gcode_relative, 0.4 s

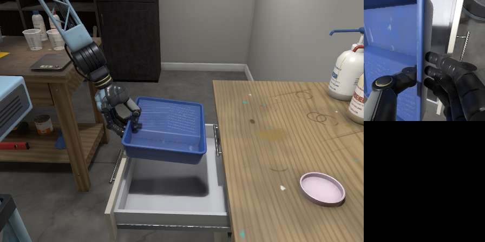R 476 -260 868, 0 -38 -92, 0 92 -38, 0, tips 0 -14 175, 30 9 178, 0 10 178, -30 10 178. Camera -374 -472 1443, 84 2 -54, 3 -100 1

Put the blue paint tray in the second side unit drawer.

G91 G1 X0.1 Y-1.7 Z-7.7 A0.3 B0.2 C0.0 S0.0
